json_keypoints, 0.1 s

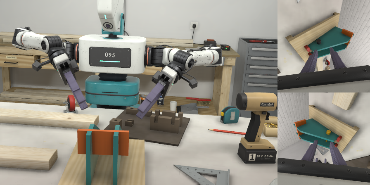R 683 -9 196, 52 54 -66, -76 -5 -64, 46. L 680 192 174, 61 -53 -59, 74 12 66, 46. Base. Camera 1755 251 553, -96 -6 -28, -8 100 3
{"right": {"points": [620.8, -73.9, 274.9, 708.4, -7.0, 216.9, 657.7, -10.4, 174.3]}, "left": {"points": [606.6, 254.9, 245.2, 704.2, 195.7, 195.8, 655.2, 187.5, 152.6]}, "base": [0.0, 0.0, 0.000]}

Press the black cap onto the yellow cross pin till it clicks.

{"done": true}
